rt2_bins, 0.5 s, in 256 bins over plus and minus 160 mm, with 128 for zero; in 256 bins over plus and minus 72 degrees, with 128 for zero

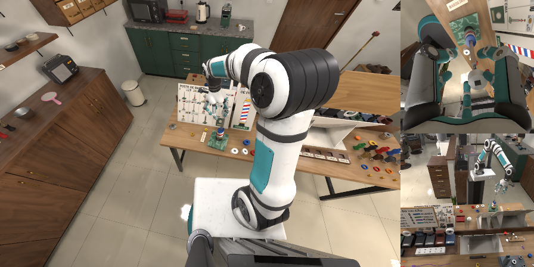R 531 105 317, -10 -22 -97, 3 -98 21, 72, tips 0 -44 146, 41 -13 147, 27 36 147, -26 35 146, -42 -13 147. Base. Camera 12 190 888, 54 2 -84, 3 -100 0

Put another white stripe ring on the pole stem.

0 127 129 81 127 127 130 162 128 128 128 128 128 128 127 128 127 128 128 128 128 128 128 128 128 128
